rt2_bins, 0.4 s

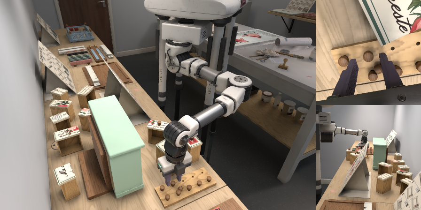R 730 212 50, 0 0 -100, -82 57 0, 36. Base. Camera 1205 406 718, -73 -40 -55, -48 88 0

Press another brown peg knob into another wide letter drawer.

0 127 128 116 128 128 128 171 128 128 128
